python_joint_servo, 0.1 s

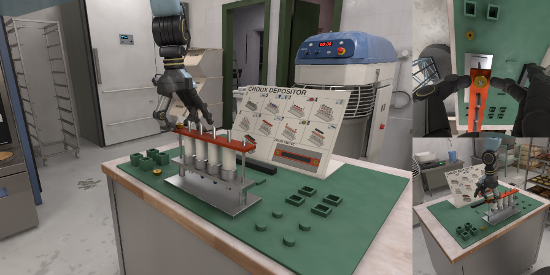R joints -31 53 -3 116 4 9 32, 569 259 1084, 5 -1 -100, 99 -13 6, 36, tips 0 -31 158, 30 103 173, 0 28 160, -30 106 171. Torso joints 894. Camera -15 -260 1277, 78 56 -28, 58 -82 -2
arm.servo_j([-0.538, 0.920, -0.061, 2.019, 0.075, 0.162, 0.562])
arm.gripper.move(0.036)
arm.move_thumb(0.000, -0.031, 0.158)
arm.move_index(0.030, 0.103, 0.173)
arm.move_middle(0.000, 0.028, 0.160)
arm.move_ring(-0.030, 0.106, 0.171)
torso.move(0.894)

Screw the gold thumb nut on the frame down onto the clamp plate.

arm.servo_j([-0.448, 0.915, 0.026, 2.028, -0.159, 0.145, 0.273])
arm.move_index(0.030, 0.121, 0.161)
arm.move_middle(0.000, 0.029, 0.160)
arm.move_ring(-0.030, 0.118, 0.162)
